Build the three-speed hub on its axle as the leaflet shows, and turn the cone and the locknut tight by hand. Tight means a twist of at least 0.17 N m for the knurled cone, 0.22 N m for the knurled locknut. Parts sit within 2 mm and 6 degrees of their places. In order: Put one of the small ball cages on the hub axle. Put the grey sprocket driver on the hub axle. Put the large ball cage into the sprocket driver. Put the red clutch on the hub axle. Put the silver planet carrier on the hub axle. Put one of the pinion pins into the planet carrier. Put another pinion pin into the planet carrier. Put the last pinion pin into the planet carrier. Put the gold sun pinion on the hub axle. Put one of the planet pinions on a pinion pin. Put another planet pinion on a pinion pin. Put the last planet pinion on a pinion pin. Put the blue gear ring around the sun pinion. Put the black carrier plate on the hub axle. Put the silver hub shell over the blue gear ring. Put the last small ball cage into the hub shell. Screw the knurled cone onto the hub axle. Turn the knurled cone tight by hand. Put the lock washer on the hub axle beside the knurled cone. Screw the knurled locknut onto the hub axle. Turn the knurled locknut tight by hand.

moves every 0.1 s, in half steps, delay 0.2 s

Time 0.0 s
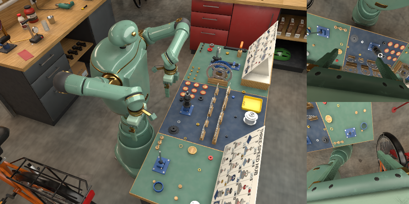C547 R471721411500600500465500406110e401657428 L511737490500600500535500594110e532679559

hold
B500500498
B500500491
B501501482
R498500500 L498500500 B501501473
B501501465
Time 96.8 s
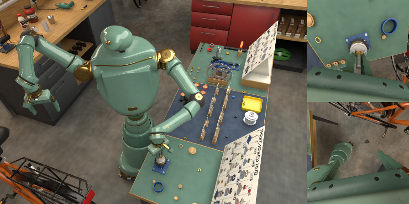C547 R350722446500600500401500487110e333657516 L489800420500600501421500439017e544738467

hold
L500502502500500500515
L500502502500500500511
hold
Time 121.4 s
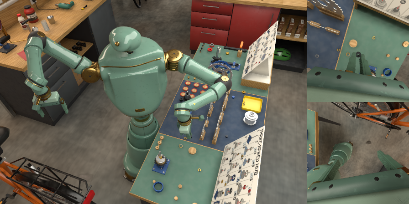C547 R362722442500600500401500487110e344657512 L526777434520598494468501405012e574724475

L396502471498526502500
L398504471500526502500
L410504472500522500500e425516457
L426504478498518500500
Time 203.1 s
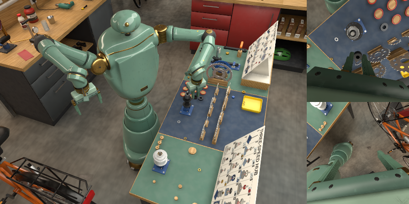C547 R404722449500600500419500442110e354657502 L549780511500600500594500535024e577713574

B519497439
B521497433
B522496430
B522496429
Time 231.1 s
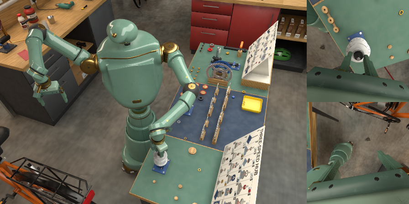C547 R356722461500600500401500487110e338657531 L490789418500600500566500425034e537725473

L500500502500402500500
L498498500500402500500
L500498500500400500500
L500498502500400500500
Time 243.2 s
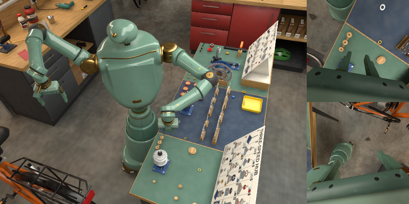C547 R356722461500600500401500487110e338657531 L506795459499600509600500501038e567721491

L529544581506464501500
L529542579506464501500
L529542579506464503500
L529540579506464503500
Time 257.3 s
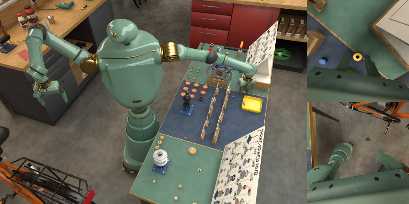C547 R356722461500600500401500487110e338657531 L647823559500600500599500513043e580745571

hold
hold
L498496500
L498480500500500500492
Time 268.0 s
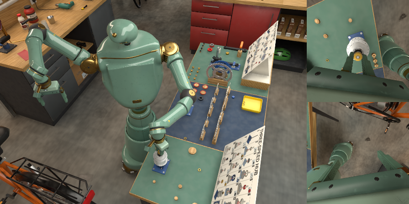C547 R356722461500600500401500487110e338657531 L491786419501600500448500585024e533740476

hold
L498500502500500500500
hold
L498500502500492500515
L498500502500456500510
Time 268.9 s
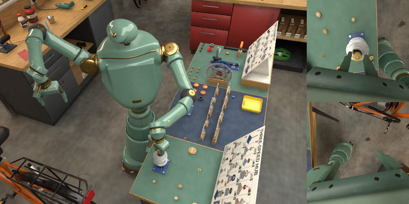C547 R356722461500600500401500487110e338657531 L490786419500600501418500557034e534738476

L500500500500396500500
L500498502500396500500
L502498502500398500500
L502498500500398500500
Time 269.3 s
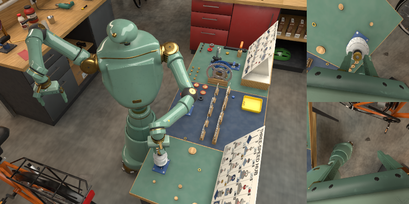C547 R356722461500600500401500487110e338657531 L490786419500600501402500481034e535735475

L500500500500398500500
L500500500500396500500
L500498500500396500500
L500500502500398500500
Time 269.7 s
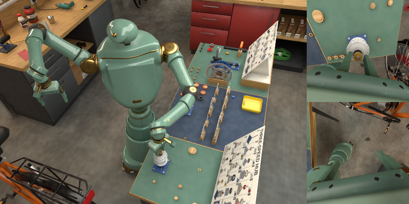C547 R356722461500600500401500487110e338657531 L490786418500600500445500416034e537732475

L500500502500398500500
L500500502500396500500
L500498500500398500500
L500498500500398500500
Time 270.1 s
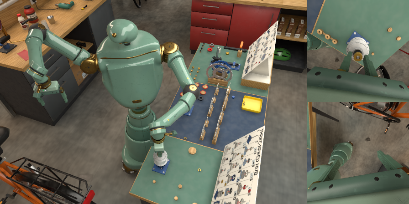C547 R356722461500600500401500487110e338657531 L490786418500600500522500402034e537728474

L500500500500398500500e498476496
L502498500500398500500
L500498502500396502500
L500500502500396502500
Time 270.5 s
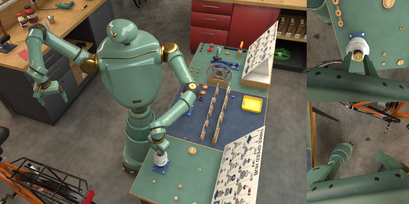C547 R356722461500600500401500487110e338657531 L490786418501600499585499447034e537723473

L500498500500398500500
L500498500500398500500
L500500500500398500500
L500500502500398502500
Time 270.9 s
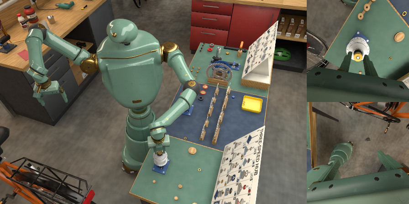C547 R356722461500600500401500487110e338657531 L490786418501600500597500525034e537720473

L500498502500412502466
L500498502500488500500
L500500500500568500500
L500500500500602500500
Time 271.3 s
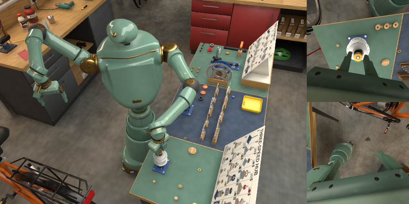C547 R356722461500600500401500487110e338657531 L491787419500600500562500578024e537717473

L500498500500608500500
L500498500500608500500
L500498500500606500500
L500498500500608500500e500512502
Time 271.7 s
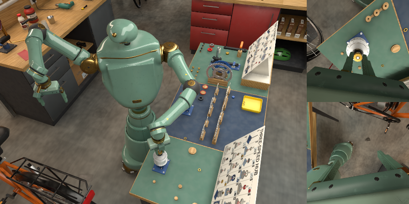C547 R356722461500600500401500487110e338657531 L491787418500600500599500514024e537722473

L500498500500608500500
L498498500500606500500
L498498500500608500500
L498498500500608500500
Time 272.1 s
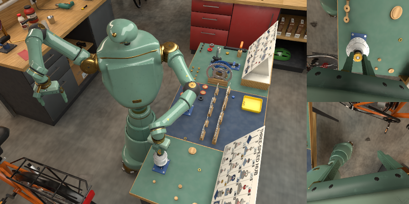C547 R356722461500600500401500487110e338657531 L490787418500600500577500436024e537725474

L498498500500606500500
L498498500500606500500
L498500500500608502500
L498500502500608502500
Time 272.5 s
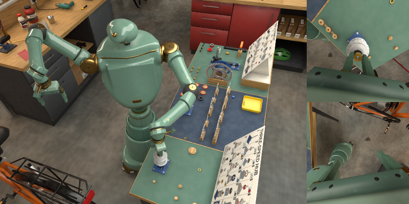C547 R356722461500600500401500487110e338657531 L490787418500600500505500400024e537730474

L498500502500608500500
L498500502500608500500
L498500502500608500500
L498500502500606500500
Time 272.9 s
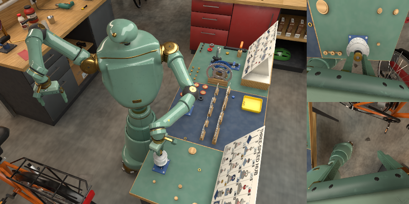C547 R356722461500600500401500487110e338657531 L490787418500600500430500429024e536733475

L498500502500606500500
L498500502500608500500
L498500502500608500500
L498500502500608500500
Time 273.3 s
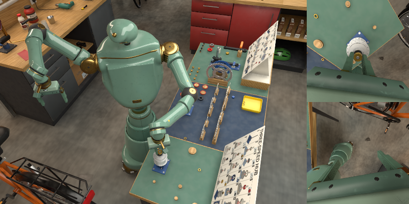C547 R356722461500600500401500487110e338657531 L490787419500600500400500504024e535737476

L500500502500608500500
L500500502500606500500
L500500502500600500500
L498500502500562500500
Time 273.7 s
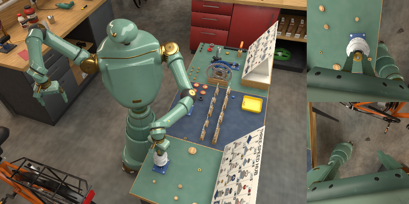C547 R356722461500600500401500487110e338657531 L490787419500600500436500576024e534740476

hold
hold
hold
L500500502500456500515
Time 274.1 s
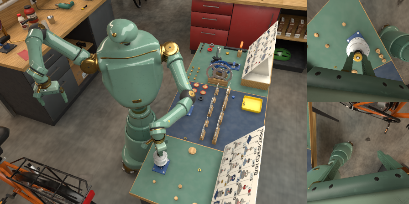C547 R356722461500600500401500487110e338657531 L490787419500600500468500595024e533741476

L500500502500414500510
L500498500500400500500
L500498500500400500500
L502498500500400500500
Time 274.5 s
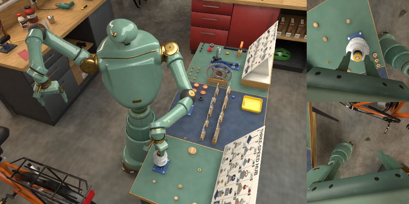C547 R356722461500600500401500487110e338657531 L490787419500600500432500574034e534739476

L502498500500400500500
L500500500500402500500
L500500500500400500500
L500498502500400500500
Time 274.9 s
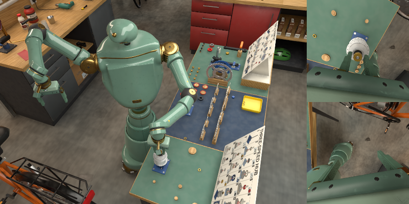C547 R356722461500600500401500487110e338657531 L490787419500600500400500505034e535736475

L500498502500400500500
L502498500500400500500
L500498500500402500500
L500500502500402500500
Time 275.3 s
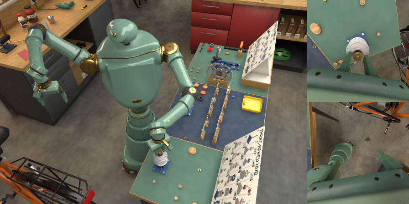C547 R356722461500600500401500487110e338657531 L490787418500600500425500434034e536733475

L500498502500400500500
L500498502500400500500e504478496
L500498500500402500500
L500498500500402500500
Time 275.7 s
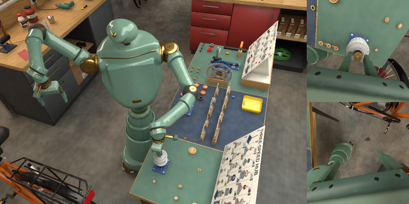C547 R356722461500600500401500487110e338657531 L490787419500600500492500400034e537729474

L500498500500400500500
L500500502500400502500
L500500502500400502500
L502500502500400500500
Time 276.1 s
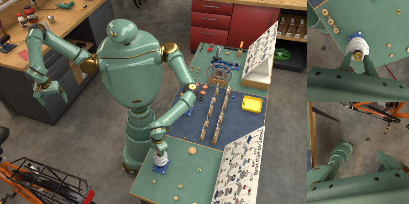C547 R356722461500600500401500487110e338657531 L490787418500600500564500423034e537726474

L500498500500402500500
L500498500500402500500
L500498500500400500500
L500498500500400502500
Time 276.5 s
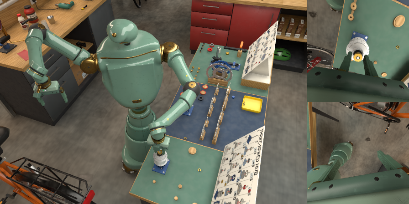C547 R356722461500600500401500487110e338657531 L490787418500600499599500489034e537722473

L500500502500402502500
L502498502500402500500e498474498
L500498502500416500466
L500498500500488500500
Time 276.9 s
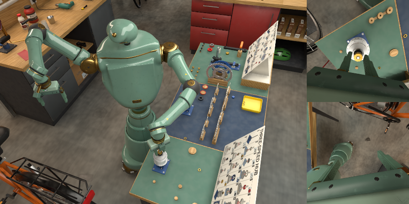C547 R356722461500600500401500487110e338657531 L491787419500600500579500561034e537718473

L500498500500568500500
L500498500500602500500
L500500500500608500500
L500500500500608500500
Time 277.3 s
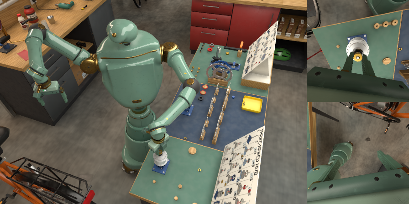C547 R356722461500600500401500487110e338657531 L491787419500600499584500554024e537719473

L500500500500608500500
L500498500500608500500
L500498500500608500500
L500498500500606500500
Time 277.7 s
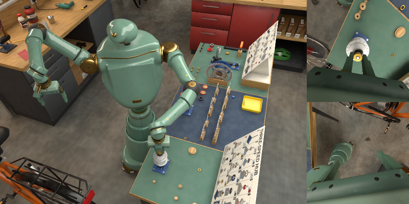C547 R356722461500600500401500487110e338657531 L491787418500600499596500473024e537724473

L500500500500606500500
L500498500500608500500
L500498500500608500500
L498500500500606500500
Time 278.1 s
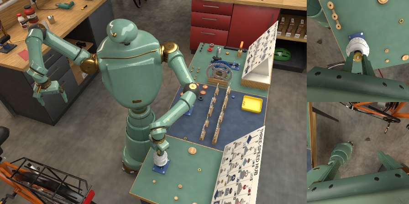C547 R356722461500600500401500487110e338657531 L490787418500600500545500411024e537728474

L498500500500608500500
L498500502500608500500
L498500502500606500500
L498500502500608500500
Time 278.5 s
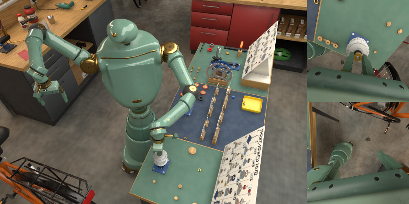C547 R356722461500600500401500487110e338657531 L490787418500600500465500406024e536732475

L498500502500608500500
L498500502500608500500
L500500502500606500500
L500500502500606500500
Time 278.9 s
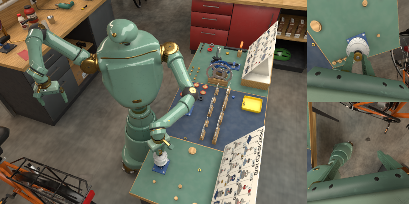C547 R356722461500600500401500487110e338657531 L490787419500600500407500463024e535736475

L500500502500608500500
L500500502500608500500
L500500500500608500500
L500500502500608500500
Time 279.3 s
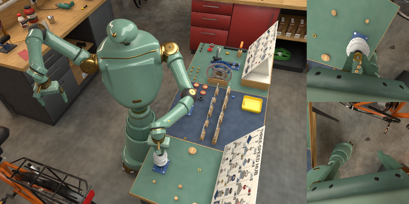C547 R356722461500600500401500487110e338657531 L490787419500600500410500543024e534739476

L500500502500600500500
L500500502500560500500
L500500500500520500500
hold
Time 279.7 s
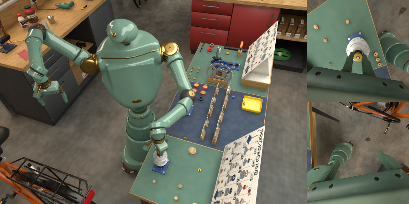C547 R356722461500600500401500487110e338657531 L490787419500600500464500593024e533741476

hold
hold
hold
L500500502500456500515
L500500502500414500510
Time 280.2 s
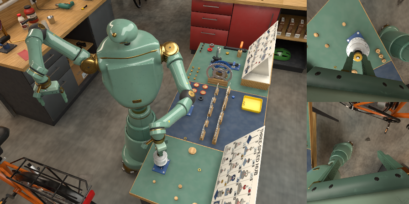C547 R356722461500600500401500487110e338657531 L490787419500600500468500595024e533741476

L500498500500402500500
L500496500500400500500
L500498502500400500500
L500498500500402500500
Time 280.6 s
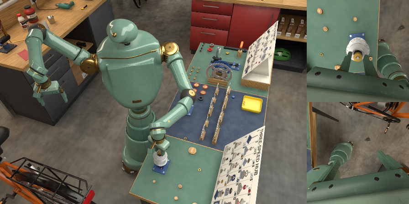C547 R356722461500600500401500487110e338657531 L490787419500600501414500550034e534739476

L500500500500400500500
L500500502500400500500
L500498502500402500500
L502498500500402500500
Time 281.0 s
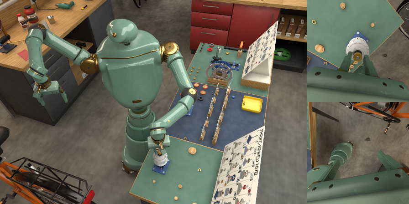C547 R356722461500600500401500487110e338657531 L490787419500600500403500476034e535736475

L502498500500400500500e508478497
L500498500500400500500
L498500500500400500500
L498500500500400500500
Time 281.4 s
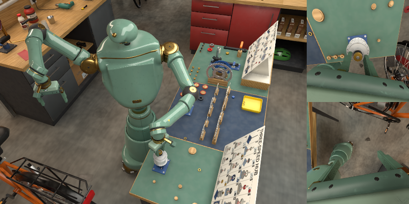C547 R356722461500600500401500487110e338657531 L490787418500600500447500415034e537732475

L500498502500402500500
L502498502500402500500
L502498502500400500500
L500498500500400500500
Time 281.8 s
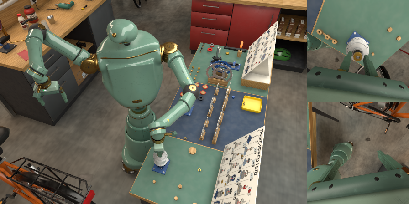C547 R356722461500600500401500487110e338657531 L490787418500600500521500402034e537728474

L498500500500402502500
L500498500500402500500
L502498502502400500500
L500498502500400502500
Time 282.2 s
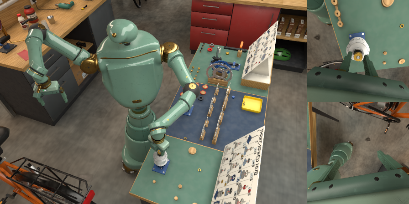C547 R356722461500600500401500487110e338657531 L490787418500600499583499444034e537725473

L500500500500402500500
L500500500500400500500
L500498500500400500500
L500498502500402500500
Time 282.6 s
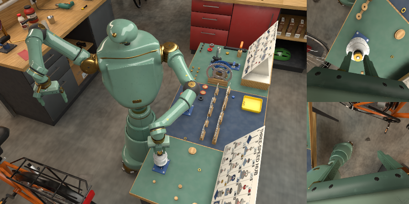C547 R356722461500600500401500487110e338657531 L490787418500600500598500518034e537721473

L500498502500402500500
L500498502500414500466e496476498
L500498500500488500500
L500498500500568502500
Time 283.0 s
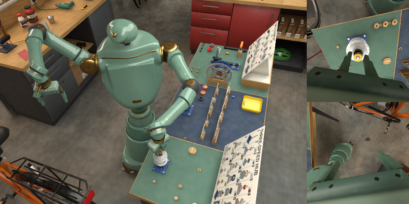C547 R356722461500600500401500487110e338657531 L491787419501600500561500579024e536717472

L500498500500602502500
L500498500500610500500
L500498500500608500500
L500500500500608500500
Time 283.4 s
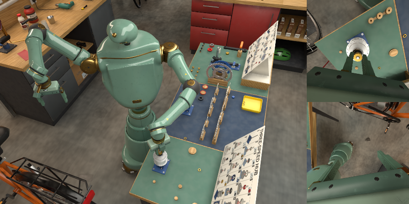C547 R356722461500600500401500487110e338657531 L491787419500600500597500525024e537721473

L500500500500608500500
L500500500500608500500
L500500500500606500500
L500498500500606500500
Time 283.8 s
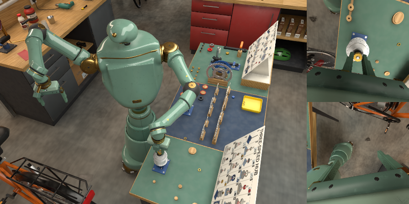C547 R356722461500600500401500487110e338657531 L491787418500600500583500445024e537725473

L500498500500608502500
L500498500500608502500
L500498500500606500500
L500498500500606500500
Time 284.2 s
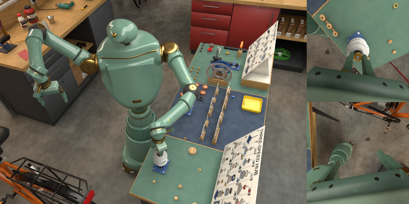C547 R356722461500600500401500487110e338657531 L490787418500600500516500401024e537729474

L500498500500608500500
L500498502500608500500
L500498502500608500500
L500498500500608500500
